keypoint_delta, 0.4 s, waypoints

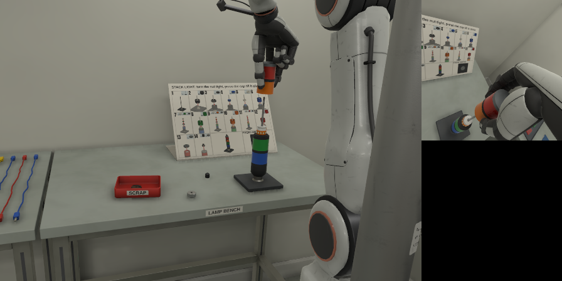R 168 132 1106, 0 100 0, 55 0 83, 41, tips 20 35 176, 33 98 178, 8 97 178, -14 60 80, -31 60 72. Camera 461, 1 28 96, 100 -4 0

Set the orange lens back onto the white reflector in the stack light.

R496582500513500515497498490t502513497i499492499m500495498r500500500l501500500
